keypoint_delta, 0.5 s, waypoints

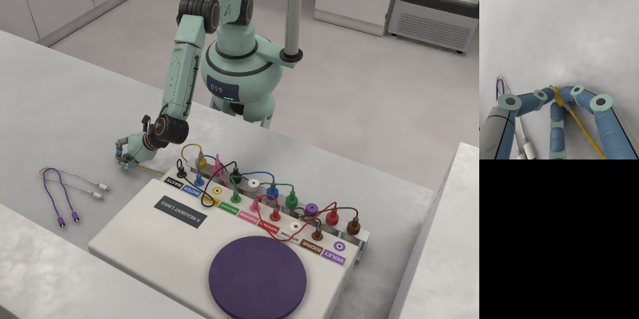R -352 1009 1031, -68 69 25, 64 73 -24, 11, tips 0 -15 146, 12 3 147, -12 4 147. Base. Camera 1027, 1 70 71, 100 -1 0

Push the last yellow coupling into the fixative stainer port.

R500487501507510495493493500t500500500i488499495m510500496 B500500500
